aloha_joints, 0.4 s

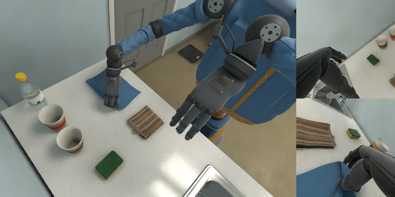R joints 16 46 -13 92 68 -66 -35, 482 -361 41, 0 0 -100, 73 68 0, 40, tips 17 18 123, 26 75 125, 6 75 125, -15 75 121. L joints 107 10 -82 93 -111 95 -99, 498 -28 388, 0 0 -100, -100 0 0, 96, tips 17 13 122, 29 -106 123, 6 -107 125, -18 -107 121. Torso joints 499. Camera 773 19 758, -48 -33 -82, -71 70 13
[1.873, 0.179, -1.433, 1.629, -1.930, 1.657, -1.733, 1.00, 0.017, 0.013, 0.122, 0.029, -0.106, 0.123, 0.006, -0.107, 0.125, -0.018, -0.107, 0.121, 0.287, 0.802, -0.229, 1.614, 1.185, -1.147, -0.612, 0.42, 0.017, 0.018, 0.123, 0.026, 0.075, 0.125, 0.006, 0.075, 0.125, -0.015, 0.075, 0.121, 0.499]

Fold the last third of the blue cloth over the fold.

[1.873, 0.179, -1.433, 1.629, -1.930, 1.657, -1.733, 1.00, 0.017, 0.013, 0.122, 0.029, -0.106, 0.123, 0.006, -0.107, 0.125, -0.018, -0.107, 0.121, 0.204, 0.818, -0.171, 1.779, 0.996, -1.127, -0.248, 0.42, 0.017, 0.018, 0.123, 0.026, 0.076, 0.125, 0.006, 0.076, 0.125, -0.015, 0.075, 0.121, 0.499]
